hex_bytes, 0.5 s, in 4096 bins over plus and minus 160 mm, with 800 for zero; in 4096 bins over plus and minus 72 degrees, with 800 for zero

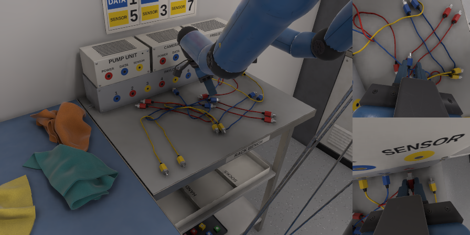R 245 576 1179, -24 91 35, 82 0 57, 18. L 143 566 953, 43 90 4, 9 0 -100, 23. Base. Camera 629, 1 59 81, 100 -2 0

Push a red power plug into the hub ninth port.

875805849800800800FFE800800800800800800C0E800800800
